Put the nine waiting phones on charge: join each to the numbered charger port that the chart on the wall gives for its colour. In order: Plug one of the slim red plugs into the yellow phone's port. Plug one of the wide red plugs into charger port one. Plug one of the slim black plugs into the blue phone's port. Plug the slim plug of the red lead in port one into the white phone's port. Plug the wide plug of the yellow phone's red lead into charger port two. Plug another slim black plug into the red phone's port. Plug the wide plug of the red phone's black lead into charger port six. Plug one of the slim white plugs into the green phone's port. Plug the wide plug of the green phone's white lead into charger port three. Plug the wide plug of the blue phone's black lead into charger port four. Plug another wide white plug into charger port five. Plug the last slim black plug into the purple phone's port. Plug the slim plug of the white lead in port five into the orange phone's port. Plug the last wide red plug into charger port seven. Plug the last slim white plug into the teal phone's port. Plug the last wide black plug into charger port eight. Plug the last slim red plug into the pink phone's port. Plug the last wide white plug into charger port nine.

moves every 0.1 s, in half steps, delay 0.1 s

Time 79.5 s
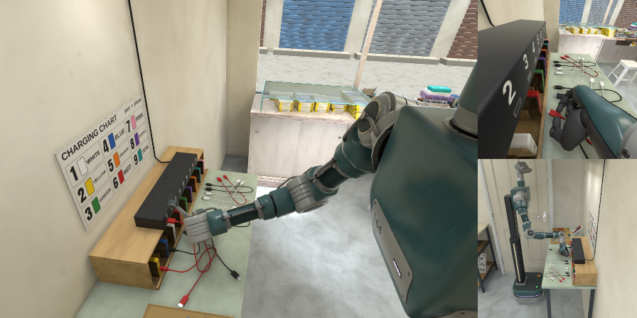C533 R462677413453585523545500590002t517534606i519558608m506545565r490541558l479541553e552619394

R512478496481500505500e524490527
R513474494466498509500e537486534
R515478493454494513500
R513480490448494515500r500501499
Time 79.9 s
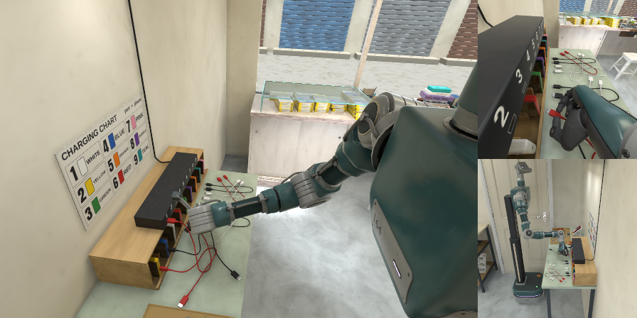C533 R464674412450586512544513589002t517534606i519558608m506545565r490541558l479541553e557617398

R511482488443494515500t501504498i501495498m500500499l500501499
R508484488440494514500
R508488488440492514500r500501499e538480529
R506490485440492514500t501505498i501494497m500500499r500501499l500500499e530482525
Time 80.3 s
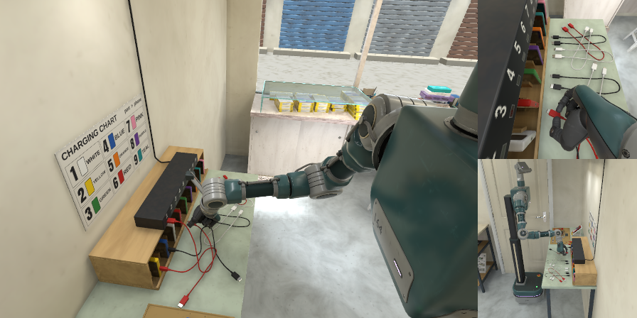C533 R465670409441578478537550578002t518534606i519558608m506545564r490542558l478542552e567614404

R506492485439494513500t501506498i501493497r500501499
R503496485439494510500t501507497i501493496m500500499
R500498484439494510500t501508497i501492496r500500499
R497500480439494510500
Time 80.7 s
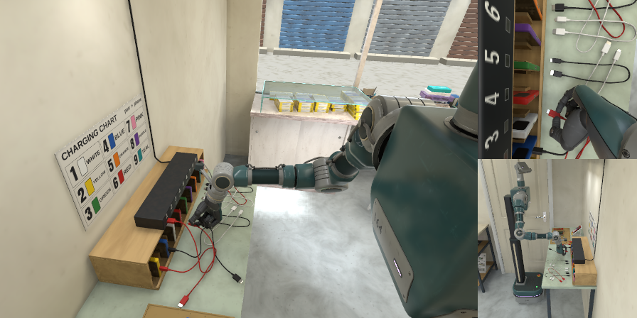C533 R466668405437556446529581551002t518534606i519557608m506545563r490543557l478542551e571612407

R495502478442494510500
R491502479451494509500t500505498i500495497
R488504479459494507500t500504498i500496498
R484506480470496504500m500500501r500500501l501500501
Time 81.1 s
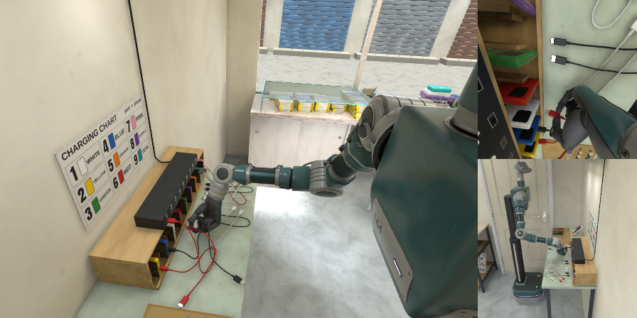C533 R464668401436526427521596516002t517535606i519558608m507545563r490543556l478541551e568614404

R484508480481498502500
R489506486m500500502
R497502492497500500500
hold
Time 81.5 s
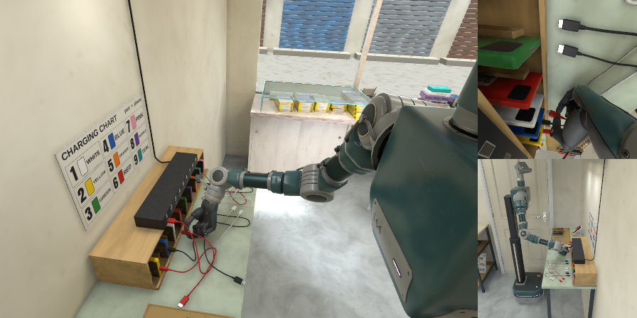C533 R461669397437513423519598501002t517535606i518558608m506545564r490543557l479541552e561616401

hold
R494502499i501495497r500500501
R487506500t501505498m500500499r499500500
R483504501r500500499
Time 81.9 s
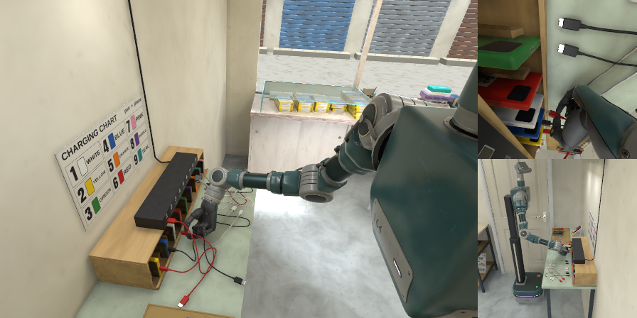C533 R461669397437513423519598501002t517534606i518558608m507545565r490543557l479541552e561616401

R486500501m500500498l500500499
R490498500
R494500499
R496498498
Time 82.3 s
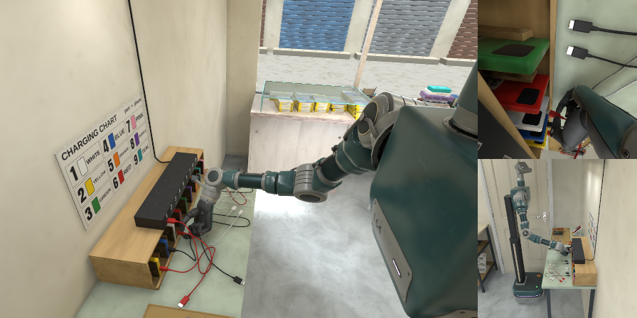C533 R457669398437513423519598501002t517534606i518558608m507545563r490543557l478541551e557615401

R494496499
R494496499i501494497
R493496501t501506497i501493496
Rt502508497i502492496
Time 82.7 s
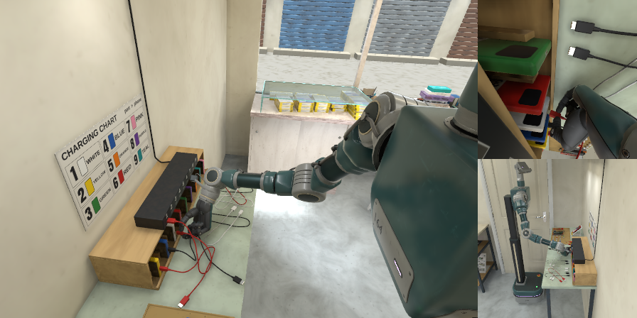C533 R457669398437513423519598501002t516535606i518558608m507545563r490543557l478541551e555615401

Rt502509496i502491495r500501499
Ri502490495
R496496498t502510495i501489494
Ri502489494
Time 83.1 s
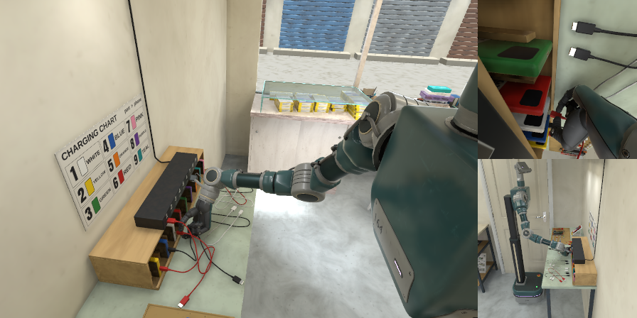C533 R456670399437513423519598501001t516535606i519558608m507545563r490543556l478541551e555615401

hold
R498496497
R502496496
R508496494t502508496i500490494
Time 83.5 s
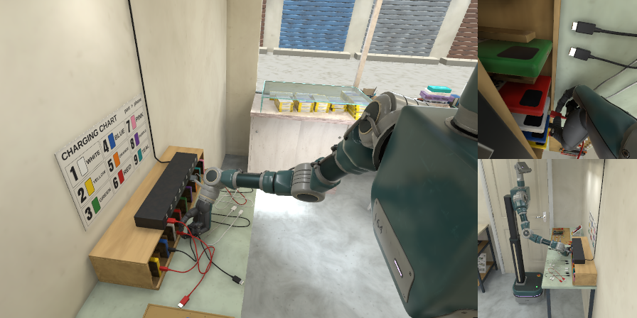C533 R456670399437513423520598501001t516536606i520558609m507545563r490543556l478541551e555615401

R513498494
R518498494t502507497i501492496
R515498496t501505498i501494497
Rt501504499i501495498r499500500
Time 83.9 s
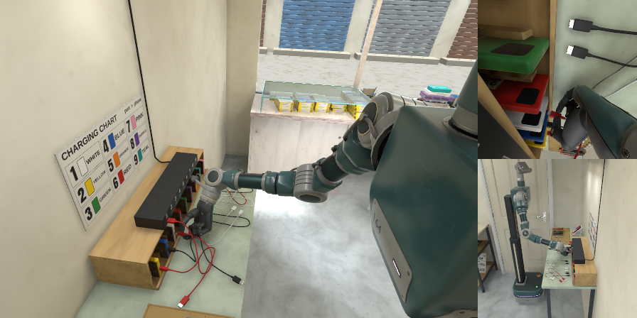C533 R458669398437513423519598501001t517535606i518558608m507545563r490543556l478541551e557615401

Rm500500501r500499501l500500501
hold
Rt501505498
R495502497i501494497
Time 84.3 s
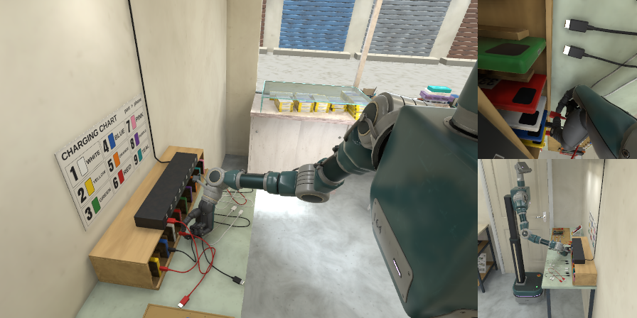C533 R459669398437513423519598501002t517535607i519558609m507545564r490542557l478541552e558615401

R490504497
R488504497m500500499
R492502499r499501499l501500499
R494498499
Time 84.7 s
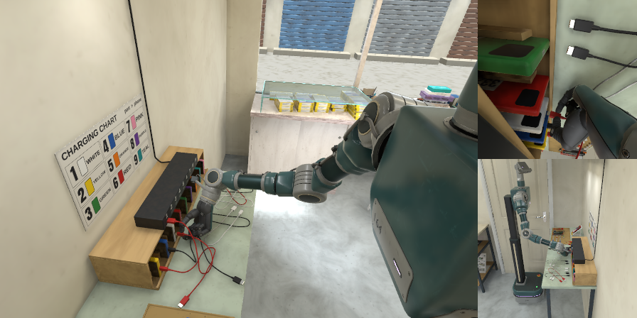C533 R457670398437513423519598501001t517535607i519558609m507545564r490542557l478541552e556615400

R497498500
R496496498t502506497i501493496
R493496498t502507496i501492495
Rt502508496i501491495
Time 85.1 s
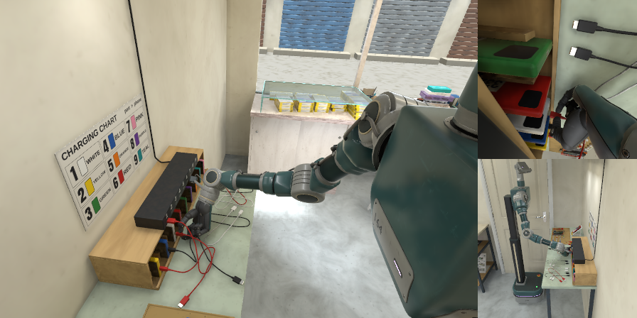C533 R456670398437513423519598501001t517535606i519558609m507545563r490543556l478541551e555615400

Rt502510495
Rt502511495i502490494
Ri502489494
R496496498t503513493i503487492
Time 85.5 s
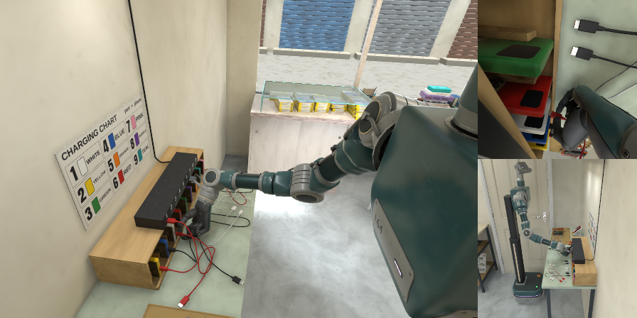C533 R456670398437513423519598501002t517535606i518558609m507545563r489543556l478541551e554615400

R492496499t503519489i504482488
R487494500t503520488i504481487
R481494502
R478494502t504520488i504480486
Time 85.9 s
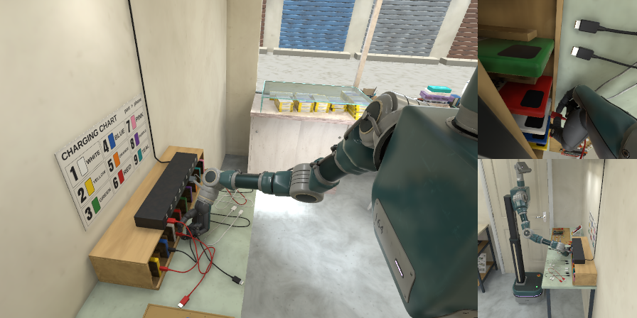C533 R455670398438513423520598501001t516535606i518558609m507545563r489543556l478541551e553615400

hold
hold
R488492497
hold
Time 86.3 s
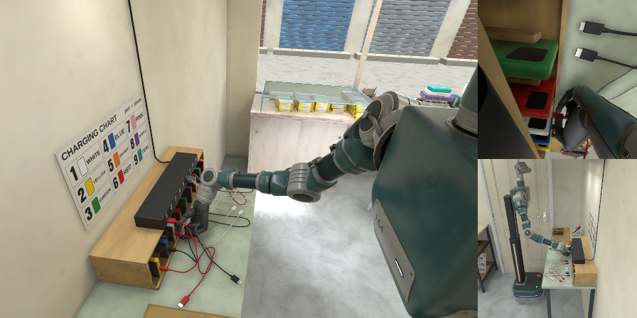C533 R454670399438513423520598501000t514536605i519558609m507545563r489543556l478541551e551614400

hold
hold
R496496498t506517490i503481487l500500501
R499498496t505509495i502490492m500499505r500500503l500500503
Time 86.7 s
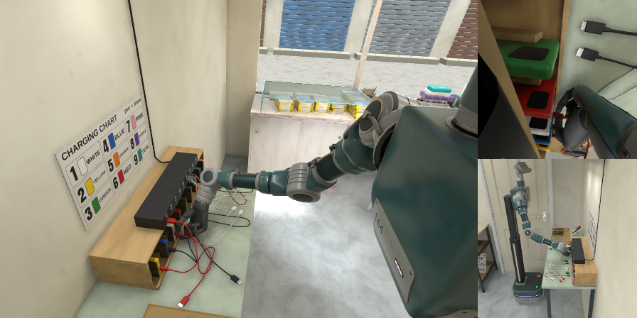C533 R454670398438513423520598501000t514536605i519558609m507545563r489543556l478541551e551614400

R503496495t504499500i500500497m500501507r501496506l501498507
R508494494t504496501i499504498m500499510r501496507l500499505
R517494492t503495502i498504499r500499506
R525494490i498504500l500500502
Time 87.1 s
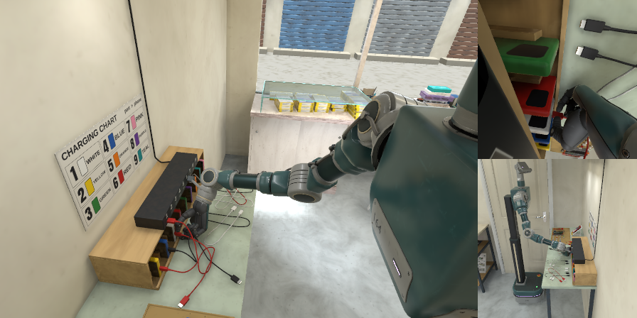C533 R454670398437513423519598501003t517534606i519561607m507544572r490539563l478540557e552615400

R527496492t500499500r500500502
R523496494r500500501
R513498497i500499500
Rl501499501
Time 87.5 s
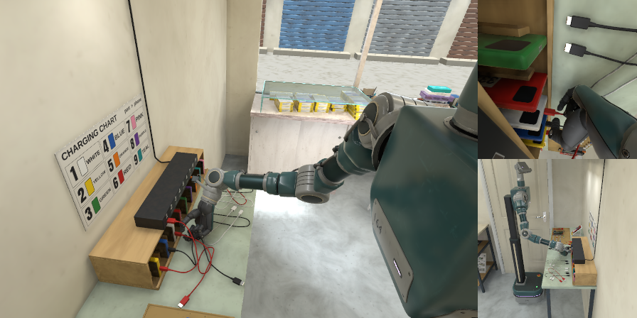C533 R459669397437513423519598501007t518532606i518564608m507543574r490540566l478540559e558616400

hold
hold
R505498503t500497500i500502500
R509498511
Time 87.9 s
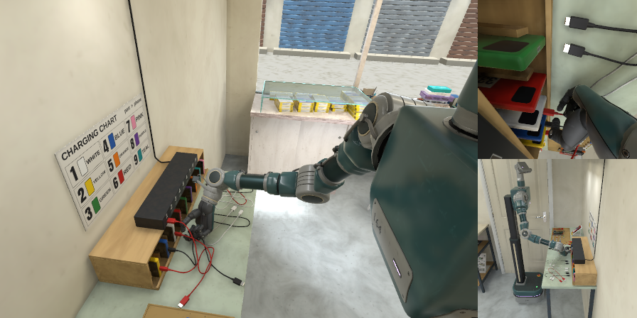C533 R459669397437513423519598501006t518532606i518563608m507543574r490540566l479539559e558616400

R513494523
R515486529
R518472529
R523460523501498502500
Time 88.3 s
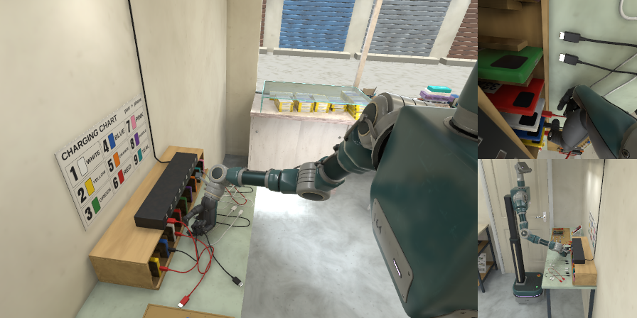C533 R461668402437513423519598501010t518529606i518565608m507543574r490540566l479539559e559615402

R531452504505494506500
R536448481508486514500
R542446459513476520500
R540440450520468525500
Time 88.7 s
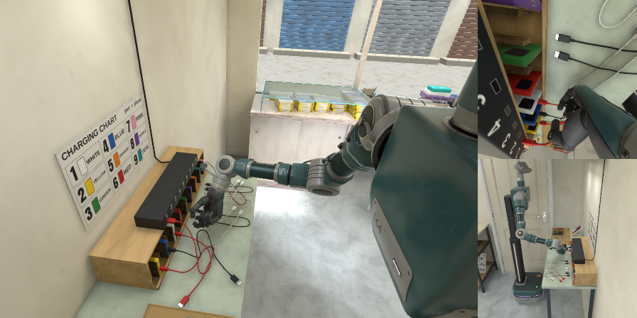C533 R467658402442513420513599506010t518529606i518565608m507543574r490540566l479539559e567613405

R538440445528464529500
R532442444535464531500
R530448441538468531500
R527454435540472532500
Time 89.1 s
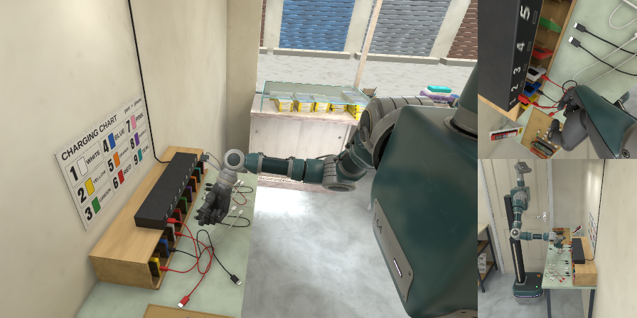C533 R475647391459521411489596528010t518529606i518565608m507543574r490540566l479539559e578611407

R526462433543474535500
R522468431545476538500
R519476431544480539500
R515486429544482539500
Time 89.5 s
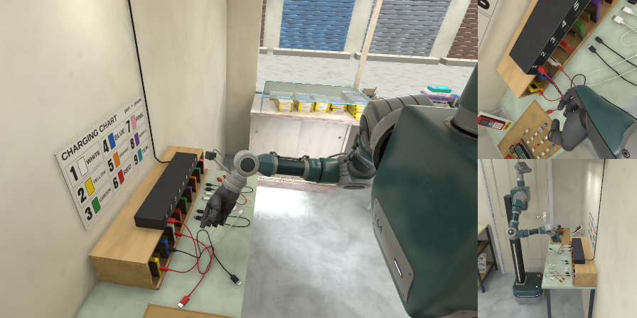C533 R480640378467540414461577551010t518529606i518565608m507543574r490540566l479539559e588609407

R511500430547484540500
R506514434547488540500
R498534440549488535500
R491552446548486531500
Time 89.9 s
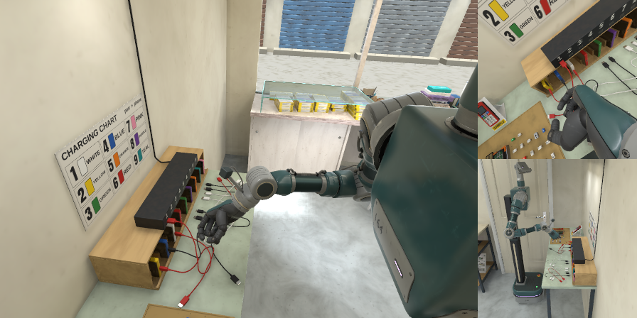C533 R481642365462556426438544565010t518529606i518565608m507543574r490540566l479539559e596612399

R480570455547484524500
R473582466546482517500
R467590475544478511500e467522478
R468590482539474505500
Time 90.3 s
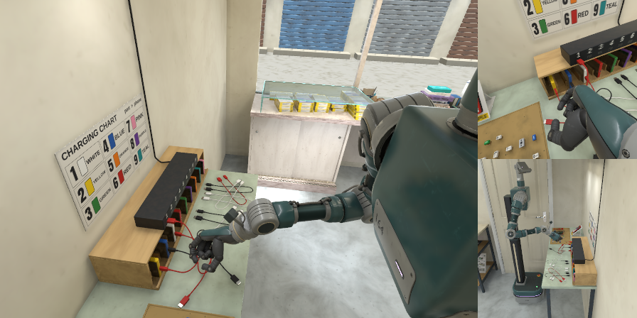C533 R477657357461572443425511565010t518529606i518565608m507543574r490540566l479539559e597620387

R471582490533474499500
R472568494526478497500
R479552493518484494500
R487540493511490491500
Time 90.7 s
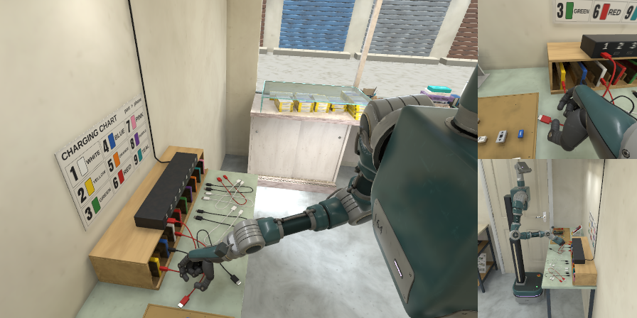C533 R471673356470583454415498552010t518529606i518565608m507543574r490540566l479539559e587622387

R493522495
hold
hold
hold
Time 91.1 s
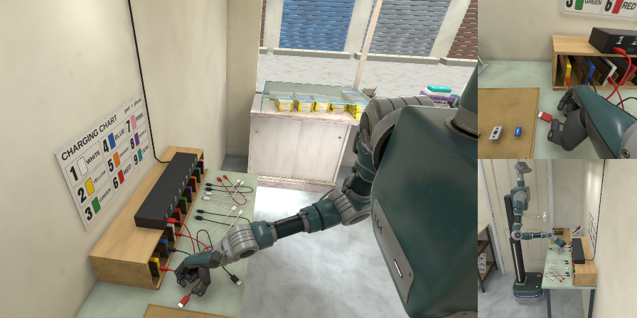C533 R470677355474586455413500550010t518529606i518565608m507543574r490540566l479539559e582623388

hold
R495510484502494499500t499498500i499503500
R488518472500490497500
R486522470500492497500
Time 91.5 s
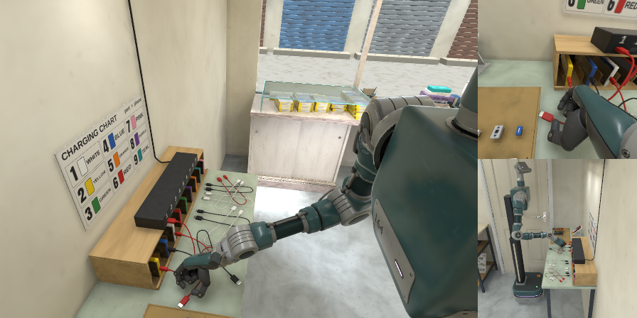C533 R469679353475586455412500548012t517528606i517566608m507543574r490540566l479539559e582623387

R491520479500496500500
R497518487
R501512494
R502508499
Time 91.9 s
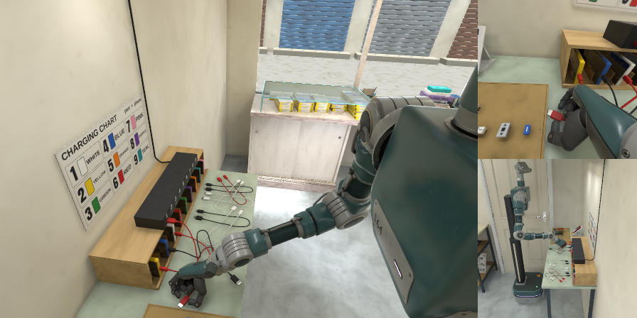C533 R467683350477586454411500545013t517527606i517568608m507543574r490540566l479539559e578624386

R503506500
Rt500499501
hold
Rt500502501i500498501
Rt500505501i501496501
Ri501495500
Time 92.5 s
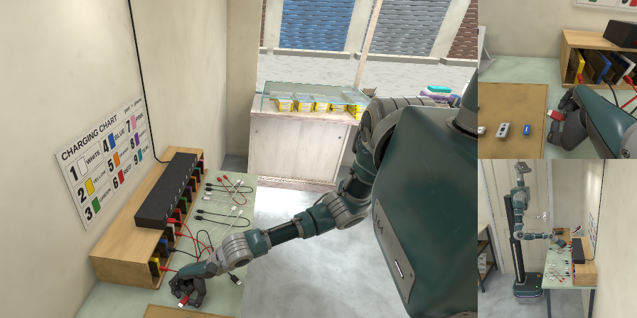C533 R467683350477586454411500545013t518527606i517567607m507543574r490540566l479539559e578624385

Ri500495500
Rt499502500i500495500
Ri500496500
Rt499502500
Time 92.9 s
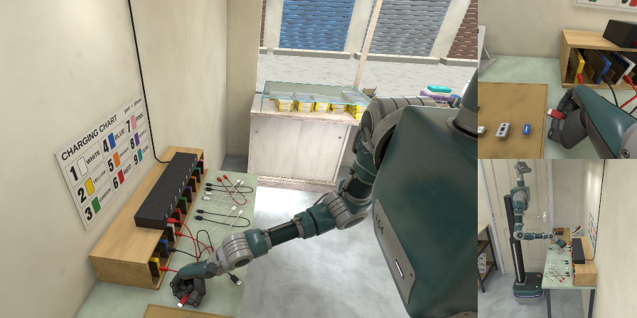C533 R467683350477586454411500545006t519531607i518561607m507543574r490540566l479539559e578624385

R503504498t499500499i500498499
R503498498t500503498i501496498m500500497r500500497l500500498
R503490498t500508497i502492497
R502480499t500506498i501494498m500500497r500500497l501500497
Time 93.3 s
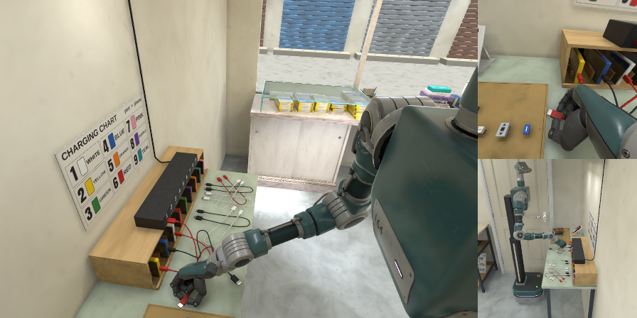C533 R467683350477586454411500545004t518532606i518559607m507543572r490540564l479539558e578624385

R502476499t499503499i500496499m500500497r500500497
R502474499t500502499m500500497r500500497l501501497
R503476498m500500497r500500497
R503484498m500500497l500501498
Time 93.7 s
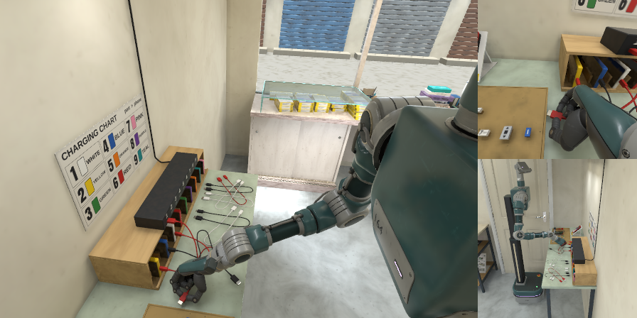C533 R467678350477586454411500545004t518533606i518559608m507543569r490540561l479540555e578624386

Rr500501498
hold
Rm500501499l500501499
R503496500
R508478507502504496500r499501499e503494513
R515458516503510490500e507492515
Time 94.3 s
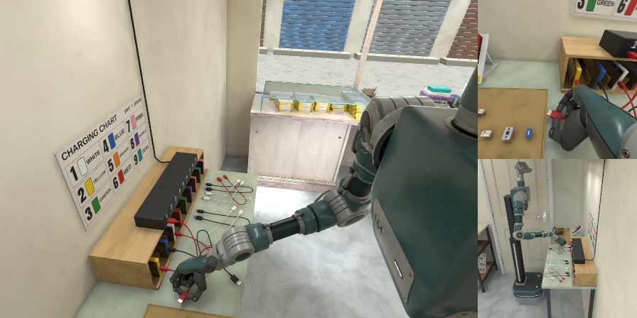C533 R467677350477586454411500545004t518532606i518559608m507544565r490541559l479541553e579623387

R518438529502522486500e512496508
R520428541502532486500t499503498i501495497e514500499
R518420555497540490500t499504498m500500499r500501499l500500499
R517420566492544496500i501494497m500501498r500501498
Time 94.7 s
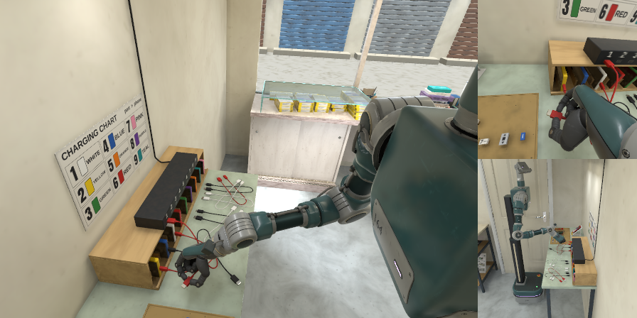C533 R471666356478588458418507557004t518533606i518559608m507544565r490542558l479541553e581623388

R514428576487546503500t500505497i501493496
R511438581483546511500t501506497i502492496r500501499l500501499
R505450583480548513500m500500499
R499462582482550512500e514506476
